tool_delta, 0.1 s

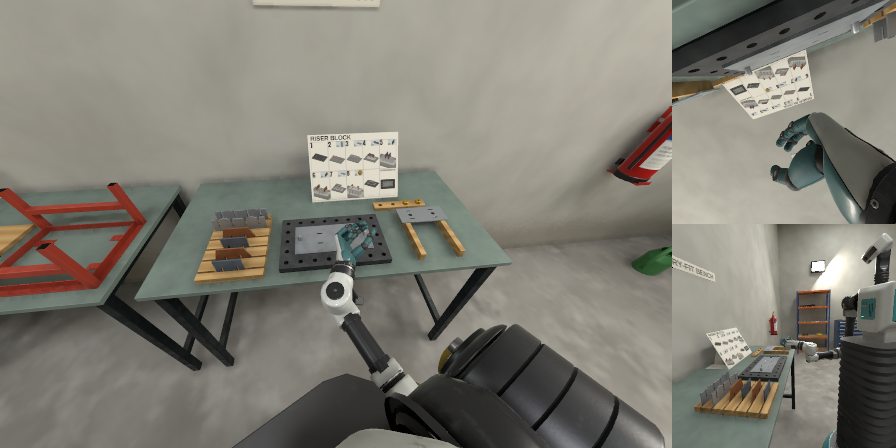R 99 467 478, 70 -42 58, -50 30 82, 28, tips 15 24 125, 24 67 125, 6 68 125, -10 40 66, -22 39 60. Base. Head -32 42. Camera 636, 1 68 73, 100 -1 0

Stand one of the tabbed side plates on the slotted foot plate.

R508504512504524516497t500501500i500499500m500499500r501500500l500500500 B500500500
